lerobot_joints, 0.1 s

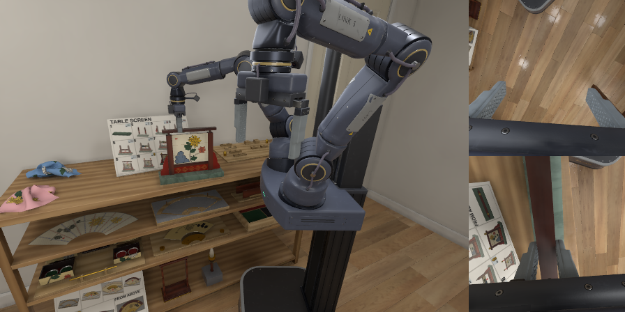R joints -36 46 -57 70 18 77 -33, 557 -215 257, 0 0 -100, -34 94 0, 23. L joints -16 -15 -33 84 -28 101 21, 259 460 415, 0 0 -100, -71 71 0, 110. Torso joints 591. Base. Camera 327 864 544, -3 -93 -36, -100 2 3
{"right_j1.pos": -35.8, "right_j2.pos": 46.2, "right_j3.pos": -56.6, "right_j4.pos": 69.8, "right_j5.pos": 17.7, "right_j6.pos": 76.9, "right_j7.pos": -32.9, "right_grip.pos": 21, "left_j1.pos": -15.6, "left_j2.pos": -14.9, "left_j3.pos": -32.7, "left_j4.pos": 84.3, "left_j5.pos": -27.7, "left_j6.pos": 100.8, "left_j7.pos": 21.3, "left_grip.pos": 100, "t1.pos": 590.8, "forward.pos": 0.0, "left.pos": 0.0, "turn_left.pos": 0.0}

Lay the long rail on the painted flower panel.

{"right_j1.pos": -36.1, "right_j2.pos": 47.0, "right_j3.pos": -57.7, "right_j4.pos": 70.4, "right_j5.pos": 18.9, "right_j6.pos": 76.4, "right_j7.pos": -33.6, "right_grip.pos": 1, "left_j1.pos": -15.6, "left_j2.pos": -14.9, "left_j3.pos": -32.6, "left_j4.pos": 84.1, "left_j5.pos": -27.7, "left_j6.pos": 101.0, "left_j7.pos": 21.3, "left_grip.pos": 100, "t1.pos": 590.0, "forward.pos": 0.0, "left.pos": 0.0, "turn_left.pos": 0.0}
